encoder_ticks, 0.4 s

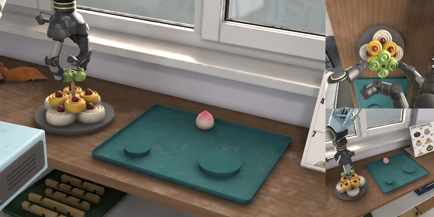R joints 3 39 22 102 -21 42 41, 721 147 155, 2 -1 -100, 98 -19 2, 81, tips 0 -43 176, 30 126 156, 0 61 178, -30 -25 119. Torso joints 522. Camera -548 -597 716, 85 31 -42, 35 -94 2
2084,2495,2293,3206,1804,2523,2510,81,0,-43,176,30,126,156,0,61,178,-30,-25,119,522

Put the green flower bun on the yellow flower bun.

2079,2502,2286,3211,1798,2506,2514,66,0,-30,173,30,125,156,0,43,178,-30,-25,119,522
